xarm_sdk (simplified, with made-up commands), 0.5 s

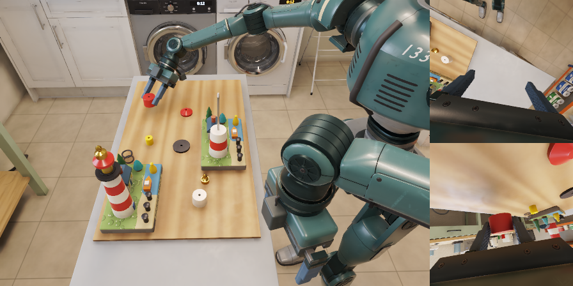R 583 -480 927, 62 45 -64, -58 81 1, 46. L 420 240 1149, 0 0 -100, 0 100 0, 110. Base. Camera 582 422 1595, -18 -67 -72, -96 27 -1
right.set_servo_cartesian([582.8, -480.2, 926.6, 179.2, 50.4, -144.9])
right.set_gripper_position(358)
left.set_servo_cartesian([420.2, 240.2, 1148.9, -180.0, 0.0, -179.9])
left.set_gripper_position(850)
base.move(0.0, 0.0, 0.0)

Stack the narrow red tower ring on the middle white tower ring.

right.set_servo_cartesian([576.0, -467.9, 940.3, 179.0, 50.5, -143.5])
right.set_gripper_position(285)
left.set_servo_cartesian([420.3, 240.2, 1148.8, -180.0, 0.0, -179.9])
base.move(-0.1, -0.1, 0.0)
